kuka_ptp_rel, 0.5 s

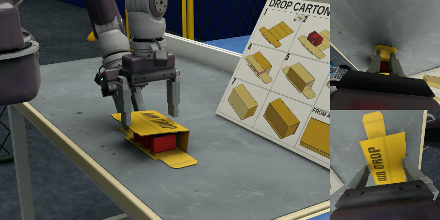R joints -27 36 29 99 1 17 -63, 380 -22 69, -1 0 -100, -100 1 1, 94. L joints 1 26 71 68 65 34 -152, 392 83 19, 1 -50 -86, 100 1 1, 27. Torso joints 773. Base. Camera -74 -965 416, 44 84 -31, 88 -47 -3

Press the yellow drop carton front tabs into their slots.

R: PTP_REL {A1 0.27, A2 2.18, A3 0.16, A4 -1.82, A5 0.01, A6 -0.52, A7 -0.28}
L: GRIP(26.5)
